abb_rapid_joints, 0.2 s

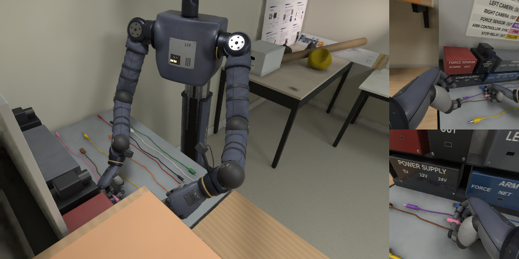R joints 21 11 -40 77 -4 -46 80, 600 -50 5, 21 46 -86, 91 -42 0, 1, tips 18 34 106, 19 56 108, 7 44 65, -10 43 57, -22 42 52. L joints 40 16 1 64 63 -81 -6, 647 191 203, -21 -67 -71, -96 29 0, 17, tips 15 -24 125, 15 -69 125, 6 -43 74, -10 -40 66, -21 -39 60. Torso joints 761. Base. Camera 1033 407 786, -76 -27 -59, -37 93 6
T_ROB_R: MoveAbsJ [20.8,11.0,-39.6,76.8,-4.1,-46.3,80.3], vmax, fine, tool0;
T_ROB_R: g_MoveTo 0.8;
T_ROB_R: Set_thumb [17.8,34.2,106.1];
T_ROB_R: Set_index [19.1,55.8,107.7];
T_ROB_R: Set_middle [6.7,44.2,64.7];
T_ROB_R: Set_ring [-9.7,42.6,57.0];
T_ROB_R: Set_little [-21.8,41.6,51.8];
T_ROB_L: MoveAbsJ [39.9,16.0,0.8,64.1,62.6,-81.3,-6.1], vmax, fine, tool0;
T_ROB_L: g_MoveTo 17.1;
T_ROB_L: Set_thumb [15.1,-23.9,124.5];
T_ROB_L: Set_index [15.4,-68.9,125.1];
T_ROB_L: Set_middle [6.4,-43.3,74.3];
T_ROB_L: Set_ring [-9.9,-40.3,66.1];
T_ROB_L: Set_little [-21.3,-39.1,59.7];
Set_torso [760.9];
Set_base [0.0,0.0,0.0];

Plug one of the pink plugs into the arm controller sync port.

T_ROB_R: MoveAbsJ [20.9,11.4,-39.5,78.6,-3.5,-47.9,79.8], vmax, fine, tool0;
T_ROB_R: g_MoveTo 0.0;
T_ROB_R: Set_thumb [18.0,36.6,104.7];
T_ROB_R: Set_index [19.8,51.6,105.5];
T_ROB_R: Set_middle [6.7,44.4,65.3];
T_ROB_R: Set_ring [-9.8,42.8,57.0];
T_ROB_R: Set_little [-21.5,41.6,51.7];
T_ROB_L: g_MoveTo 16.9;
T_ROB_L: Set_thumb [15.3,-23.9,124.6];
T_ROB_L: Set_index [15.4,-69.3,125.4];
T_ROB_L: Set_middle [6.3,-43.3,74.8];
T_ROB_L: Set_ring [-10.0,-40.3,65.3];
T_ROB_L: Set_little [-20.6,-38.6,59.9];
Set_base [0.2,0.0,0.0];
